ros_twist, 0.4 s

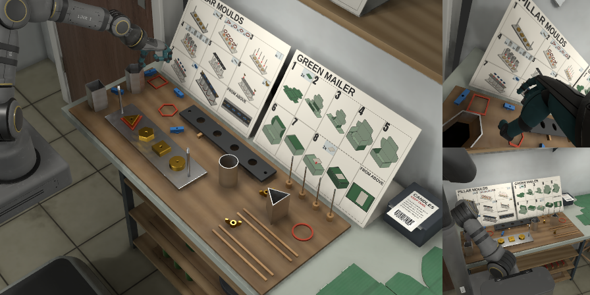R 584 68 125, 5 9 -99, 91 -41 1, 42, tips 13 2 100, 13 75 100, 5 37 62. Base. Camera -300 -1237 1349, 46 53 -71, 76 -65 1

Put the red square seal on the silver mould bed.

twist: {linear: {x: 0.046, y: 0.055, z: -0.067}, angular: {x: -0.18, y: 0.05, z: 0.96}}
gripper: {position: 0.036}
thumb: {thumb_x: 0.000, thumb_y: 0.004, thumb_z: -0.005}
index: {index_x: 0.000, index_y: -0.002, index_z: -0.002}
middle: {middle_x: 0.000, middle_y: 0.000, middle_z: 0.000}
cmd_vel: {linear: {x: 0.000, y: 0.000}, angular: {z: 0.000}}
